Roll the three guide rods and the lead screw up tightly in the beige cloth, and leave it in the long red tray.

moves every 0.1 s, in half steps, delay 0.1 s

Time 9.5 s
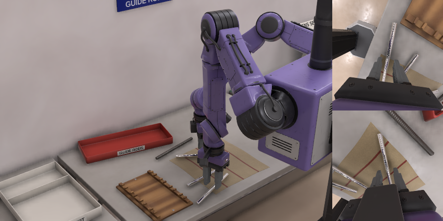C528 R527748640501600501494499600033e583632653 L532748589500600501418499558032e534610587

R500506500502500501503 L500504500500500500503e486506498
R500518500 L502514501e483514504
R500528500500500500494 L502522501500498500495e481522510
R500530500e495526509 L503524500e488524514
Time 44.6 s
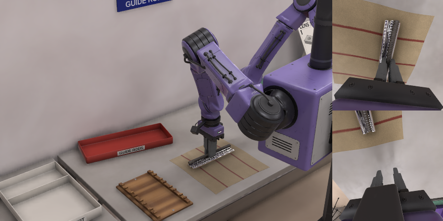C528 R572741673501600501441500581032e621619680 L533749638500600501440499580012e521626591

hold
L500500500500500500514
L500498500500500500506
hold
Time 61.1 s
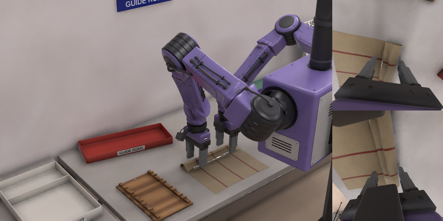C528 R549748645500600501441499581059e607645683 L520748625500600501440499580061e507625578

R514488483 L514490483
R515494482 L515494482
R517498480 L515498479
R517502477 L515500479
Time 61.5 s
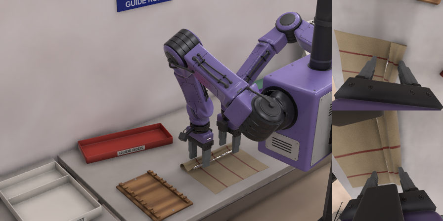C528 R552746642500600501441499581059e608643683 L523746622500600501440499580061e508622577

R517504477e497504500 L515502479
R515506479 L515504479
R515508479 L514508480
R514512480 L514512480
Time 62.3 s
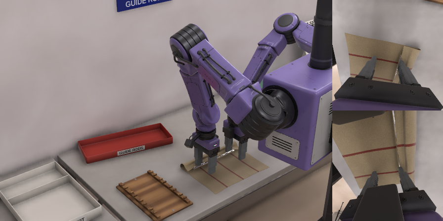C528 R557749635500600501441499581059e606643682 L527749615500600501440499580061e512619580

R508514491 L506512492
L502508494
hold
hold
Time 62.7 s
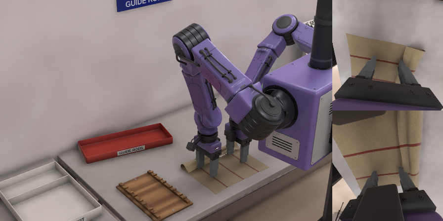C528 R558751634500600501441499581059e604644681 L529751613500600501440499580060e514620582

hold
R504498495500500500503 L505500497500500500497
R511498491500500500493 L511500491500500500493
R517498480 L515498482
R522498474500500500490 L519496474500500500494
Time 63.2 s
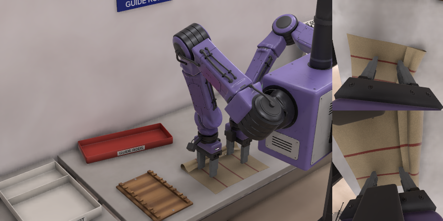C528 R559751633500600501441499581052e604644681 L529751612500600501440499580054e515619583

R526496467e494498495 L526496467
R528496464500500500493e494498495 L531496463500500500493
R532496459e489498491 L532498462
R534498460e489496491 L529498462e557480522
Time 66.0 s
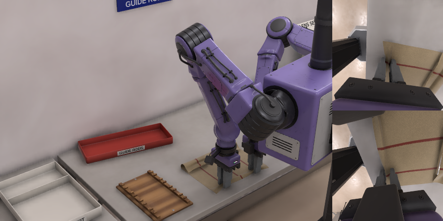C528 R572753616500600501441499581016e598645676 L542753596500600501440499580016e516620583

R496502505 L495504506
R496502505500500500497 L496504505500502500497
R496502505 L495504506
R496502505500500500497 L496504505500500500497
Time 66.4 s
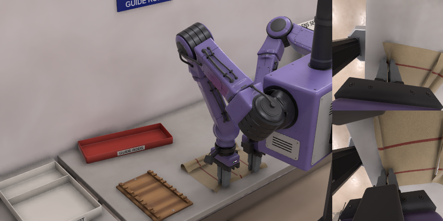C528 R571753617500600501441499581010e598645676 L542753597500600501440499580010e516620584

R496500505 L495504506
R496502505 L495504506
R496502505 L495504506500500500495
R495502506 L494504508
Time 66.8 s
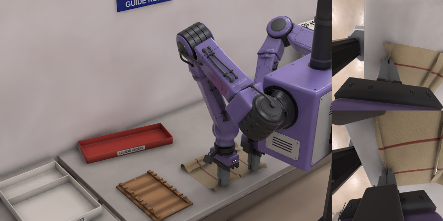C528 R571753617500600501441499581005e598644676 L541753597500600501440499580002e517619584

hold
hold
hold
hold
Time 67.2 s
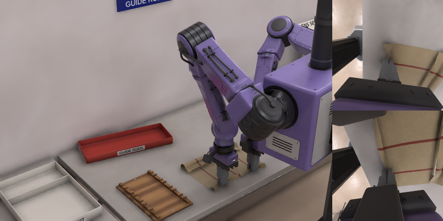C528 R570753618500600501441499581005e599644677 L541753598500600501440499580002e517619584

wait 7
R499500502 L497502503
R497494503 L497498503
R496486505e509492508 L496490505
R496478505500500500495e512488507 L495478506
R498468506 L494468508
R496460507 L495458509
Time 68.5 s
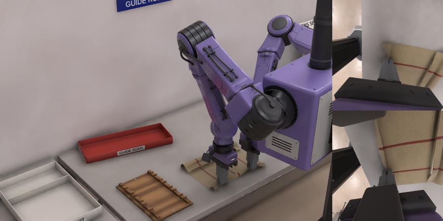C528 R569751619500600501441499581002e600642677 L540751599500600501440499580002e518616582

R493452512 L494450510
R488446514 L490444512
R485442518e528464508 L484444516
R483442523e532468511 L482444521
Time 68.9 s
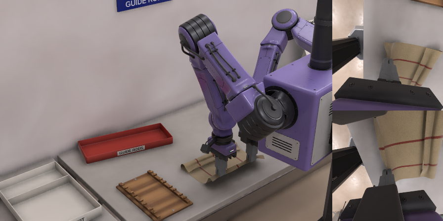C528 R568742621499600501441499581002e604636678 L539742601500600501440499580002e516610575

R481446526 L480446527
R480452530 L477452530
R480460527 L480460527
R486476520 L487476518
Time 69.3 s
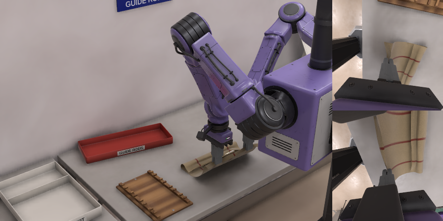C528 R565733625500600501441499581002e610631680 L535733605500600501440499580002e511608566

hold
L499498502
hold
hold
hold
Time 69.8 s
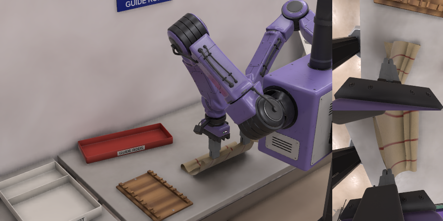C528 R564731627500600501441499581002e610630681 L534731607500600501440499580002e511607565

R491486511 L491486511
R482472524 L481472523
R468462541e525492511 L470462542
R462460552e525496511 L463462553
R454468561e521504512 L456468565
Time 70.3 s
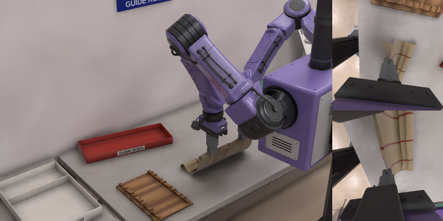C528 R560726631500600501441499581002e614629682 L531727611500600501440499580002e509608562

R448476568e514506509 L451474571
R445490571e505516510 L447488576
R444502576e496524507 L445502574
R445516574e489532507 L447516573
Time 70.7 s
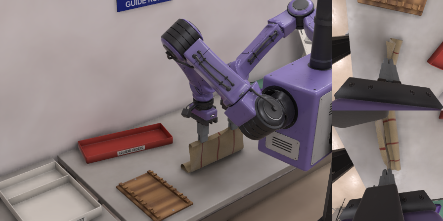C528 R553723641500600501441499581002e616630683 L524723622500600501440499580002e506611562

R448530574 L448528568
R452542567 L452540564
R457550560 L454550558
R462556549 L462556549
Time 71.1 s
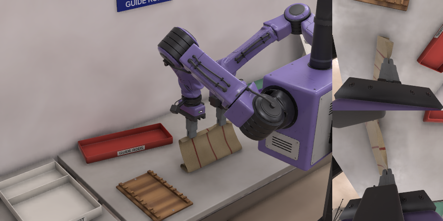C528 R543728655500600501441500581002e612638684 L514728635501600500440500580002e504622571

R468558541e476548498 L467558543
R476556532e479546498 L476558535
R481554526e487544500 L481556526
R487552518 L487552518
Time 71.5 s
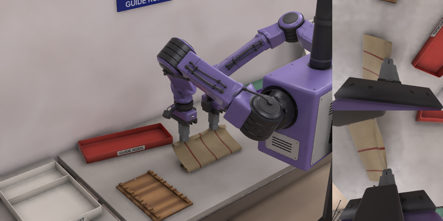C528 R538736662500600501441500581002e610644684 L509736641501600500440500580002e503629576

R493552512 L493548512
R496548505 L495544506
R500546500 L499542502
R503538497500500500500 L500536497
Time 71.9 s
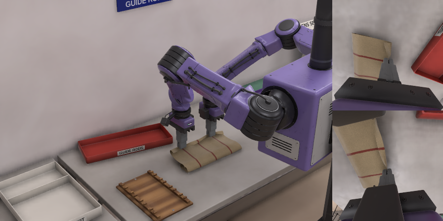C528 R536746664500600501441499581002e607651683 L507746644500600501440499580002e504637580

R503530497 L501530496
R503520497 L501522496
R503514497 L501516498e494514498
L500510500e496510499
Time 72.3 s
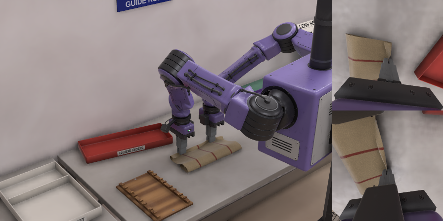C528 R536751664500600501441499581002e606653683 L507751643500600501440499580002e504640581

R501504498
hold
hold
hold
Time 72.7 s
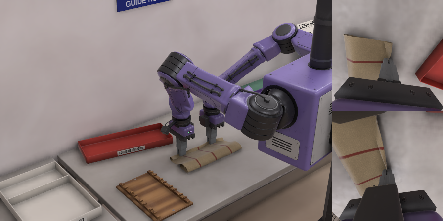C528 R537752663500600501441499581002e605653682 L507752643500600501440499580002e503641581

R499500502500500500514 L499500502500500500514
R497500503500500500509 L497500503500500500509
R496502505 L496502505
R495502506500500500504 L496502505500500500503
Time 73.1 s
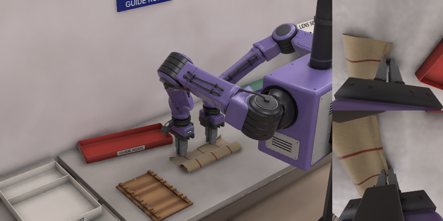C528 R536752664500600501441499581011e605653682 L507752644500600501440499580011e503641581

R494502508 L494504508
R492500509e502510501 L494502510
R491500511 L493502512
R491500514 L493500512
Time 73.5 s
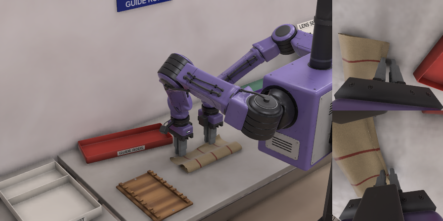C528 R535753665500600501441499581015e605654682 L506753645500600501440499580015e503642582

R489500517 L488500514
R487500515 L488500514
R487500515 L487500515
R488500514 L489500517
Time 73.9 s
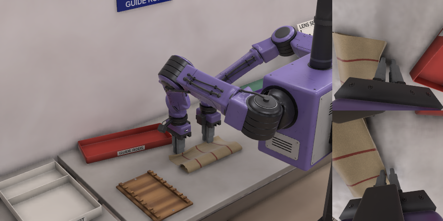C528 R533753668500600501441499581015e605655682 L504753647500600501440499580015e504644583

R487498515 L487500518
R487498515 L489498517
R488496514 L490496515
R490492512 L491492511
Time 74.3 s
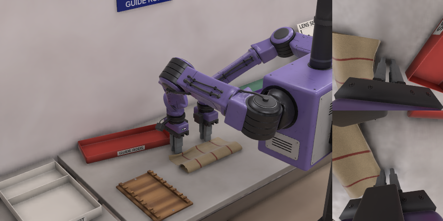C528 R531752671500600501441499581015e603656681 L502752651500600501440499580015e504646584

R494486508 L494486508
R498480506 L496482505
R500484500 L499484502
hold
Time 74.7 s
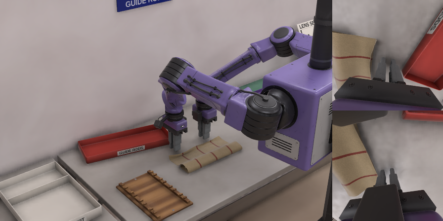C528 R530750672500600501441499581015e603655681 L501750652500600501440499580015e504645584

R500496500
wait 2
R503492497 L503492497
R505486494500500500503 L505484491500500500503
R512478486 L509476484
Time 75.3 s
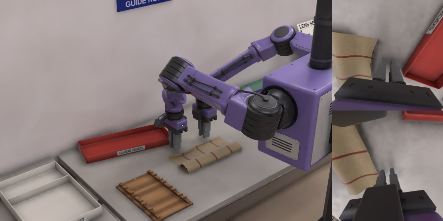C528 R530749672500600501441499581015e604654681 L501749652500600501440499580015e504645584

R517474480500500500495e514482509 L515474476500500500495
R523474470e518476510 L521474468
R528478464e518478510 L529478462
R532482456e515476507 L535482456
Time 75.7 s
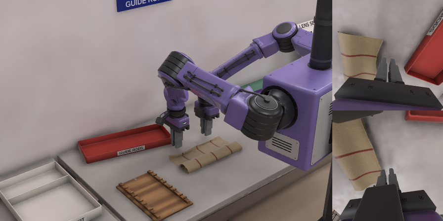C528 R533745668500600501441499581011e606650683 L503745647500600501440499580011e503637580

R534488453e513478506 L536486452
R537492447e512480505 L537492450
R538496448500500500497 L537494450500500500497
R537500450 L536500452e499474483
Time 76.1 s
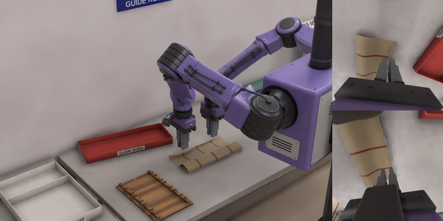C528 R539743660500600501441499581011e609646684 L510743639500600501440499580011e503630577

R536504454 L534504453500500500504
R532506459 L530508458
R527510465 L528510464498500499490
R519512474 L522512471
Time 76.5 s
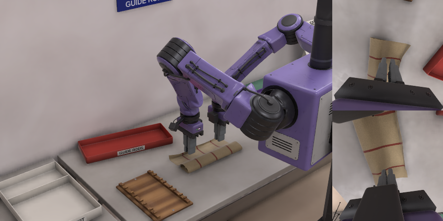C528 R544743653500600502441498581006e609644684 L515743632500600502440498580011e503627575

R514514480498500499504 L517514480498502499507
R507514488498500499504 L509514489500500500500
R504514495500500500504 L503514497
R501512498500500500497 L500514500
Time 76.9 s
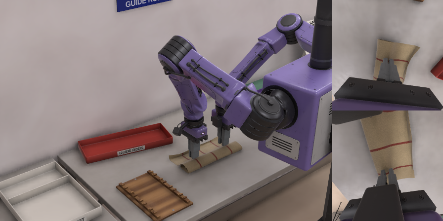C528 R547745649500600501441499581010e608645683 L518745628500600501440499580004e504627576

R500510500 L500510500
L503508500
R500506500e503508503 L501504498
R503504497e503508503 L503502497
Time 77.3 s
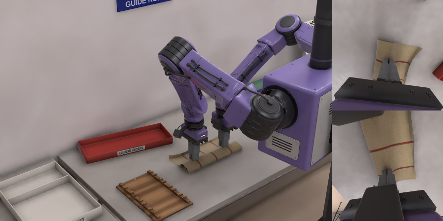C528 R547747649500600501441499581004e608645683 L518747628500600501440499580004e504628577

R504502495 L504502495
R506500492 L506502492
R507500488 L506502490
R509500486 L509502486
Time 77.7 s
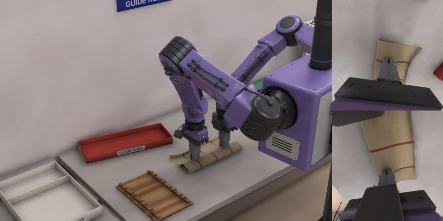C528 R548747648500600501441499581004e608646684 L519747628500600501440499580004e505627576

R510500485 L510502485
R512500486 L512502486
R512502486 L512502486
R512502486 L512502486
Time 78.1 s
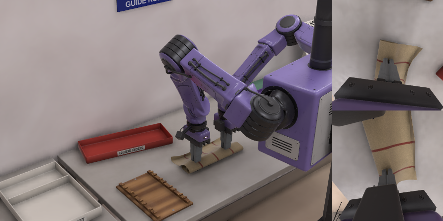C528 R549747645500600501441499581004e608645683 L520747625500600502440499580004e505626576

R510500485 L510502485
R509500486 L510502485
R509500486 L509500486
R506500490 L509500489
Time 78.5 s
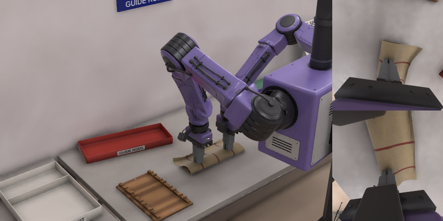C528 R551747643500600501441499581004e608644683 L522747623500600501440499580004e506625577

R506500492 L508500491
R504500495
hold
hold
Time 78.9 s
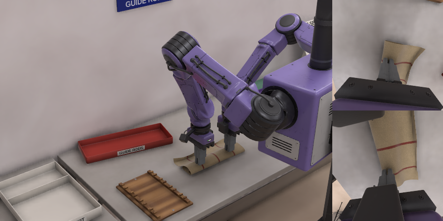C528 R552747642500600501441499581004e608644683 L523748622500600501440499580004e507624577

R500494500 L500494500
R500488500 L500488500
R497480503e509494505 L499478504
R496476507 L498474506e493490484
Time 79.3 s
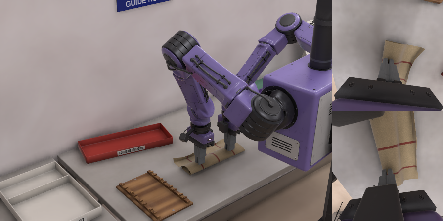C528 R552746642500600501441499581004e608643683 L523746622500600501440499580004e507623576

R491474514 L493474512
R487476518 L487478518
R483482523 L483484523
R482488524 L481490523
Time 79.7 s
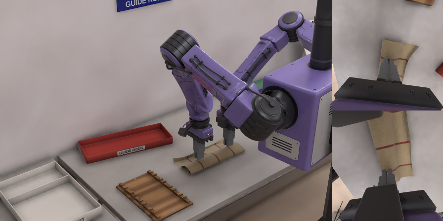C528 R551742644500600501441499581004e610642684 L522742624500600501440499580004e506622574

R485496521 L482496521
R487498515 L486498517
R492500509 L491500511
hold
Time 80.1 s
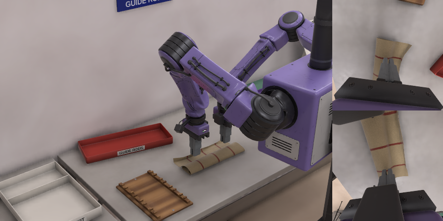C528 R548741648500600501441499581004e610642684 L519741627500600501440499580004e505623574

hold
hold
R503502497 L501502498
R504506495 L503506497
R505510494 L505510494
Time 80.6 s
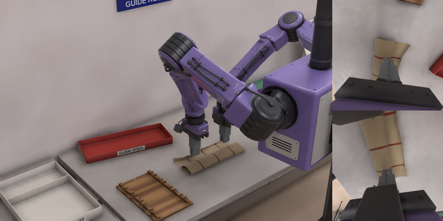C528 R548741648500600501441499581004e610642684 L518741628500600501440499580004e504624574

R505514494 L506514492
R505518494 L506518492
R507520495 L505520494
R505522497 L504520495
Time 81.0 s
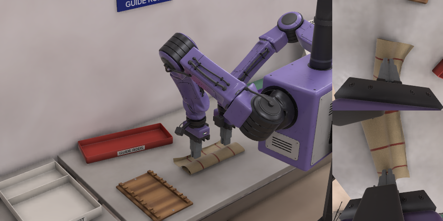C528 R549744647500600501441499581004e609643684 L520744626500600501440499580004e505624575

R504522495e494518500 L504518495
R503518497 L503516497
R501514498 L501514498
hold
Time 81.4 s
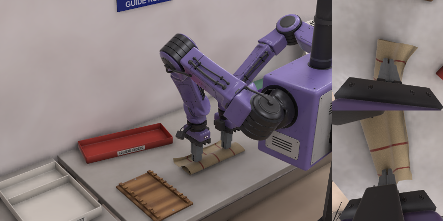C528 R549747646500600501441499581004e608645684 L520747626500600501440499580004e505626577

hold
hold
hold
hold
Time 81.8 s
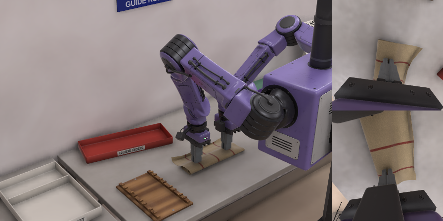C528 R549748646500600501441499581004e608646684 L520748626500600501440499580004e505626577

hold
hold
R495500506500500500508 L496500505500500500508
R490500512500500500517 L491498511500500500517e493512496
R486500520 L486500520
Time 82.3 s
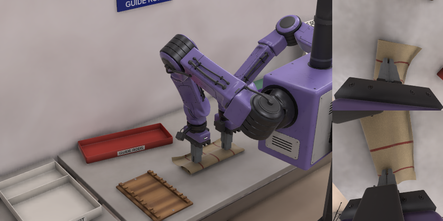C528 R549748647500600501441499581021e608646684 L520748626500600501440499580021e505627577

R483502523500500500505 L483502523500500500505
R485504521 L483504523
R486506517 L487506518
R492508509 L493508512
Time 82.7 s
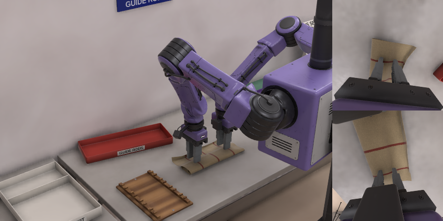C528 R546748650500600501441499581026e608647684 L517748630500600501440499580026e504629577

R496510505 L495508506
L499508502
R498506499
R501502496 L503504497
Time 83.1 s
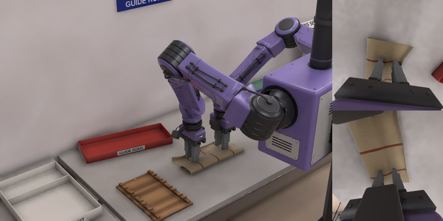C528 R546750651500600501441499581026e608648684 L516750631500600501440499580026e504631578

R502502494 L504502495
R506502492 L505504491
R508500491 L507502488
R512500486 L510502485
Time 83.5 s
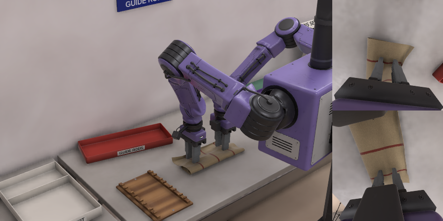C528 R546750650500600501441499581026e607648683 L517750630500600501440499580026e504630578

R513500485 L513502482
R513500482e500504500 L513502482
R512500479 L514502480
R512500479 L514502480
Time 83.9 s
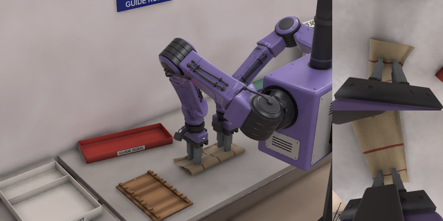C528 R548750648500600501441499581026e608647683 L519750628500600502440499580026e505628578

R514500480 L515502479
R513500482 L515502479
R514500483 L515502479
R514502483 L512504479
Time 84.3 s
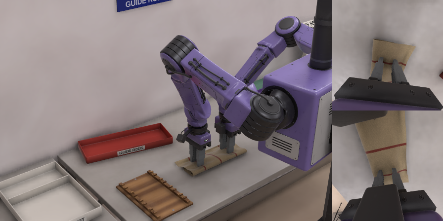C528 R550750645500600501441499581026e608647683 L521750625500600501440499580026e506627578

R514500483 L512504479
R513500482 L514504480
R513500482 L514504480
R510502485 L511504483
